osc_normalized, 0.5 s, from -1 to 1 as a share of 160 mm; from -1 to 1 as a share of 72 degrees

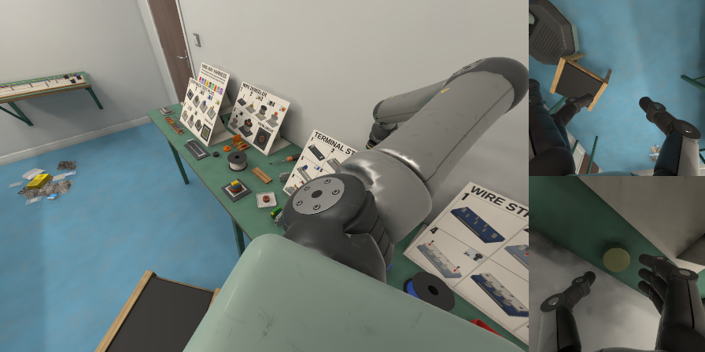R 0 -803 92, 2 -6 -100, 95 32 0, 63, tips 0 -41 145, 23 40 147, 0 40 147, -23 40 147. L 579 440 234, -1 -3 -100, 73 68 -3, 66, tips 0 42 141, 23 -102 129, 0 -42 143, -23 -102 129. Base. Head -63 43. Camera 90 -75 660, 33 -65 -69, -89 -46 0

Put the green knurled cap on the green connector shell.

[0.001, -0.002, -0.098, 0.000, 0.000, 0.000, -0.01, 0.000, 0.000, 0.000, 0.000, 0.000, 0.000, 0.000, 0.000, 0.000, 0.000, 0.000, 0.000, 0.000, 0.002, -0.001, 0.000, 0.000, 0.000, -0.04, 0.000, 0.000, 0.000, 0.000, 0.000, 0.000, 0.000, 0.000, 0.000, 0.000, 0.000, 0.000, 0.000, 0.000, 0.000, 0.000, 0.000]
